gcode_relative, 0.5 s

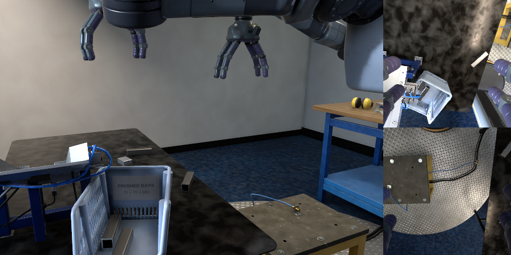R 563 90 1140, 0 0 -100, 0 100 0, 151, tips 22 -87 176, 22 87 176, -22 87 176, -22 -87 176. L 531 537 1209, 0 -3 -100, 16 -99 3, 127, tips 22 73 176, 22 -73 176, -22 -73 176, -22 73 176. Camera -373 718 1210, 88 -41 -23, -42 -91 0

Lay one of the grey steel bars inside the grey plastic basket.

T1 G91 G1 X0.0 Y-0.2 Z0.0
T2 G91 G1 X78.7 Y-33.3 Z-75.2 A-2.0 B-0.6 C17.2 S94.7
T2 M100 (thumb) 0.0 -11.8 0.1
T2 M100 (index) 0.0 16.6 -0.2
T2 M100 (middle) 0.0 16.6 -0.2
T2 M100 (ring) 0.0 -16.7 -0.1
